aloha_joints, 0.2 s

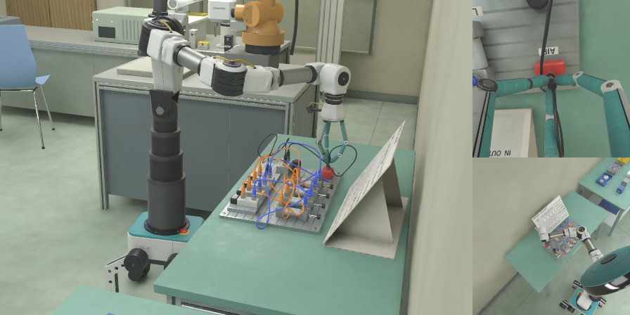R joints 80 40 -82 86 80 -89 -2, 668 -242 78, 1 0 -100, 68 74 1, 8, tips 0 -10 199, 9 6 199, -9 4 199. Torso joints 341. Base. Camera 684 -2142 787, -17 92 -36, 98 19 3
[1.389, 0.694, -1.430, 1.497, 1.391, -1.545, -0.036, 0.05, 0.000, -0.010, 0.199, 0.009, 0.006, 0.199, -0.009, 0.004, 0.199, 0.341, 0.000, 0.000, 0.000]

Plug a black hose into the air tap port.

[1.390, 0.690, -1.434, 1.490, 1.390, -1.551, -0.037, 0.00, 0.000, -0.007, 0.198, 0.002, 0.001, 0.197, -0.001, 0.000, 0.197, 0.341, 0.000, 0.000, 0.000]
